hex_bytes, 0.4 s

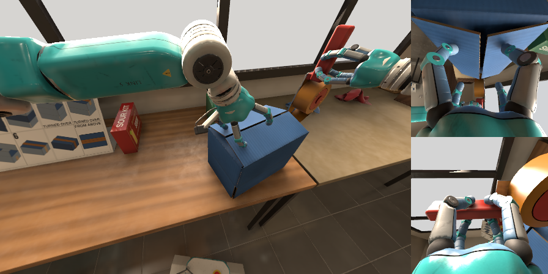R 336 116 418, -53 7 84, -56 72 -41, 27, tips 0 -20 123, 20 0 122, 0 21 123, -20 0 123. L 104 229 286, 50 82 29, -86 40 32, 98, tips 0 54 123, 54 0 123, 0 -57 123, -57 0 123. Base. Head 6 44. Camera 466, 0 69 72, 100 0 0

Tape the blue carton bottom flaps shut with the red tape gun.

800800800800800800E6A80080080080080080080080080080080080082582284D8008008002FB800826802819800805800800800800800800800800800800800
